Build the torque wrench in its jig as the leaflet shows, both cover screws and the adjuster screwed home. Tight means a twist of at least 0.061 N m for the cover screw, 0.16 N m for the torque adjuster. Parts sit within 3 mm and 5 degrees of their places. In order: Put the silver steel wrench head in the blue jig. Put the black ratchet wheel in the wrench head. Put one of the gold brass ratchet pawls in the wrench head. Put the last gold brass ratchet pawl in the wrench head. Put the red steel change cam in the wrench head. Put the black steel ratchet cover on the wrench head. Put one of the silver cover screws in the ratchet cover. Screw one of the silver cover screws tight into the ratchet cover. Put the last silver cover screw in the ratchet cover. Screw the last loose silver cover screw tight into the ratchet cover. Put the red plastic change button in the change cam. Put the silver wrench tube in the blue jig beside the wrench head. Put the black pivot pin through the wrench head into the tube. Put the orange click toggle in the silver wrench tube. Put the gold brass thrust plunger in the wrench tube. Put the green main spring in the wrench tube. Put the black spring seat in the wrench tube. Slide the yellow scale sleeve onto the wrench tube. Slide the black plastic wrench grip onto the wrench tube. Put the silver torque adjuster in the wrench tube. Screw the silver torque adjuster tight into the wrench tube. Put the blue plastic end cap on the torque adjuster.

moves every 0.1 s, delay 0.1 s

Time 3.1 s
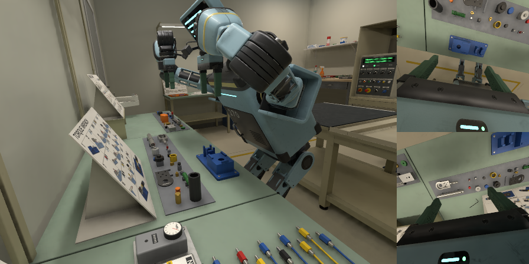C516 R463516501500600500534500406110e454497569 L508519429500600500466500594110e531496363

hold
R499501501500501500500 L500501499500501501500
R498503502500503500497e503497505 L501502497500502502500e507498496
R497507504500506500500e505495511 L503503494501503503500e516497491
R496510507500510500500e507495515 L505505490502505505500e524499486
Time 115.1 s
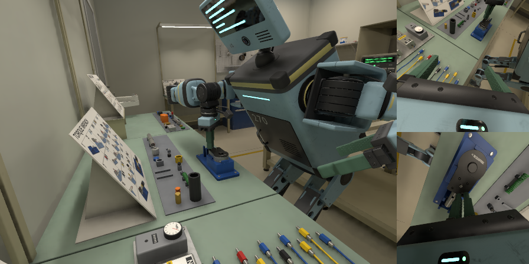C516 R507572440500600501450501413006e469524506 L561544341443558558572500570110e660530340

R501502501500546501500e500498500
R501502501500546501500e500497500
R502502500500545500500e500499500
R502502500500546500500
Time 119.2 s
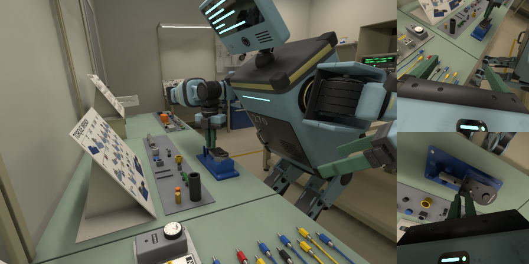C516 R507571438499600501586501449010e469525504 L561544341443558558572500570110e660531340

hold
R500500500500500500500
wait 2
R500502501
R500504501
R500504501
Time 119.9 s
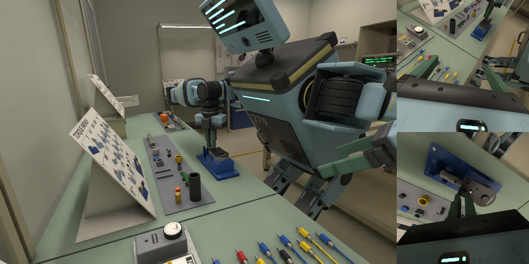C516 R507571438499600501588501453010e469525504 L561544341443558558572500570110e660531340

R500503500
R500503500
R500502501
hold
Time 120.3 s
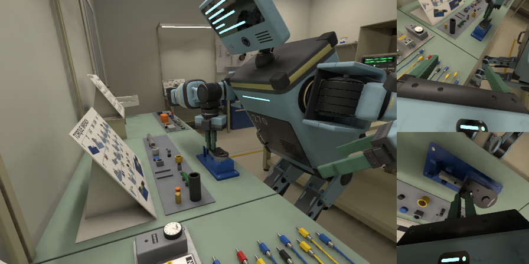C516 R508573438499600501588501453010e470526504 L561544341443558558572500570110e660531340

hold
hold
R500500500500500500490
hold
hold
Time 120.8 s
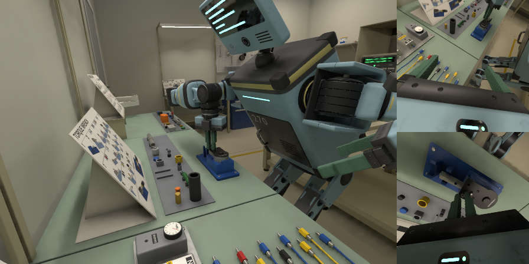C516 R508573438499600501588501453008e469527504 L561544341443558558572500570110e660531340

hold
R499500500500502500500
R499500500500510500500
R499500501500520500500
R499500501500531500500e500497502
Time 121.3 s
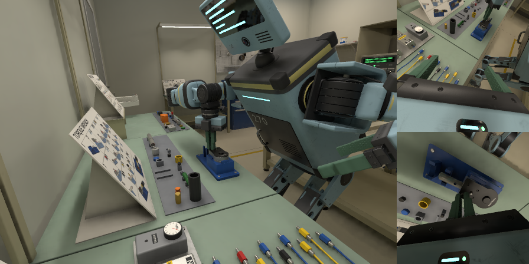C516 R507573438500600501585501447007e470527504 L561544341443558558572500570110e660531340

R498500501500540501500e500496502
R498500502500544501500e500498502
R499500502500546501500e499500503
R499500502500546501500e500500502
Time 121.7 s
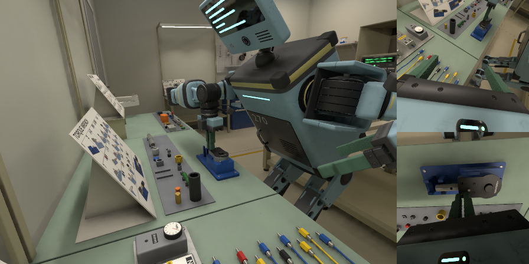C516 R507573439500600501543501410007e469526505 L561544341443558558572500570110e660531340

R499500502500545501500e500500502
R500500502500545501500e500499502
R500500502500545501500e500499502
R500500502500545500500e500499502
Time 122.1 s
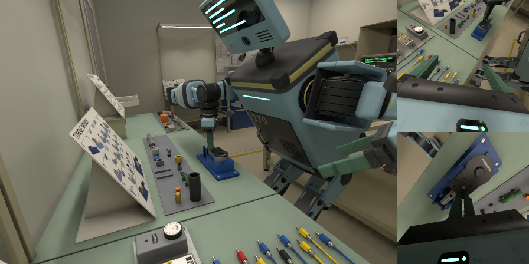C516 R507573439500600501474501403007e469526506 L561544341443558559572500570110e660530340

R501500502500546500500
R501500502500546501500
R501500501500545501500
R502500501500545501500
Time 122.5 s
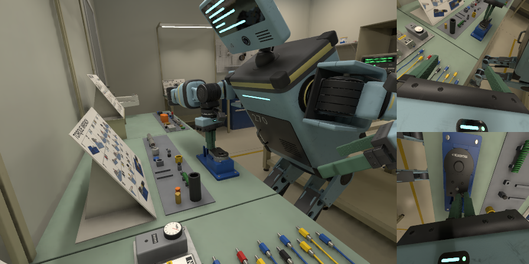C516 R507573440500600501418500443007e469526506 L561544341443558558572500570110e661530340

R502500501500545501500
R502500501500545500500e500497500
R502500500500544500500
R501500500500536501500
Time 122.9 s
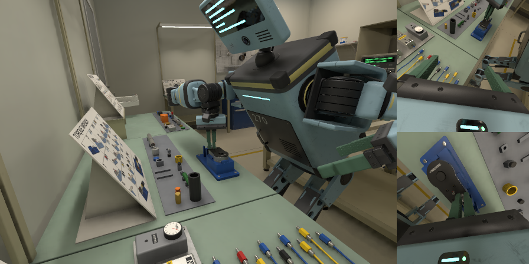C516 R508573440500600501400500508007e469526506 L561544341443558558572500570110e660530340

R501500500500525501500
R501500501500513500500
R501500501500504500500
hold
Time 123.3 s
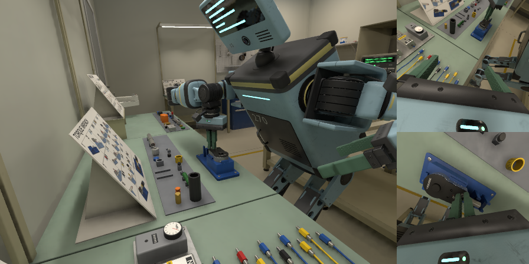C516 R508573440499600501412499547007e469526506 L561544341443558558572500570110e660530340

R500500500
R500500500500500500514
R500500500500500500504
hold
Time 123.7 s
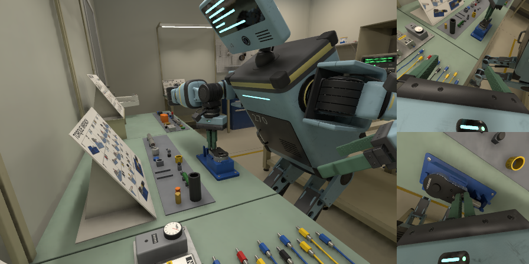C516 R508573441499600501412499547014e469526506 L561544341443558558572500570110e660530340

R501497499
R500494499500498500500
R499494500500490500500
R499497500500481500500
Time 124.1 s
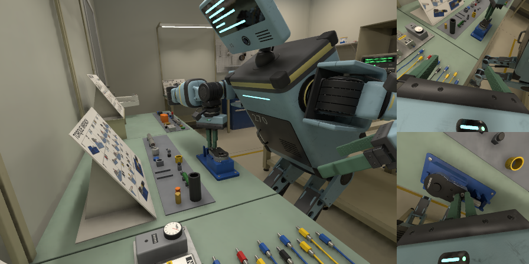C516 R509571440499600501411499546011e469525506 L561544341443558558572500570110e661530340

R498500500500469499500
R498500500500459499500
R498500500500455500500
R498500500500455500500
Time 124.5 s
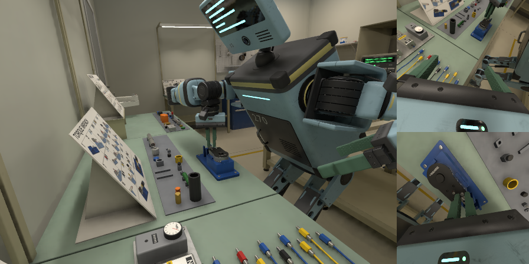C516 R508571440500600501400500503011e469525506 L561544341443558558572500570110e660530340

R499500500500454500500e500498500
R499500499500454500500e500497500
R499500499501455500500
R499500499501455499500
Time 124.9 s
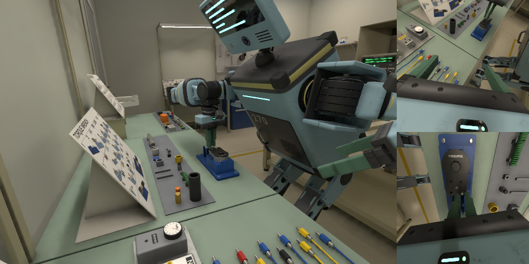C516 R507571440499600501422500438011e469525506 L561544341443558558572500570110e660530340

R499500499500455499500
R499500499500455499500
R500500498500454500500
R500500497500454500500
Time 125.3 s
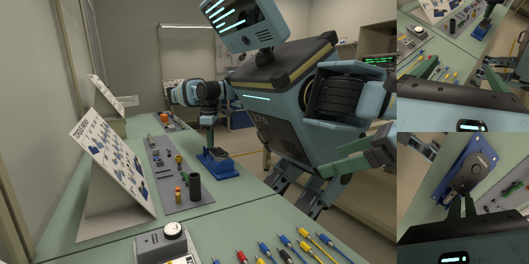C516 R507571440500600501480501402011e470526506 L561544341443558558572500570110e661530340

R500500498500455500500
R500500498500455499500e500498498
R501501499501454499500e500497497
R501500499501456500500
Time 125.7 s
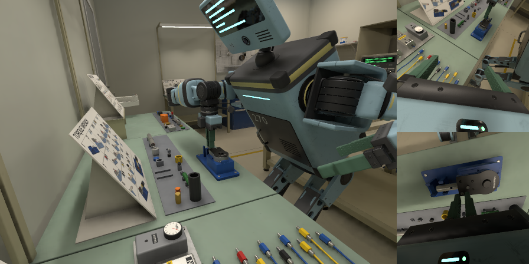C516 R507571439500600501547501412011e470526505 L561544341443558558572500570110e660530340

R501499499500465500500
R500500499500475500500
R500500500500486500500
R500500500
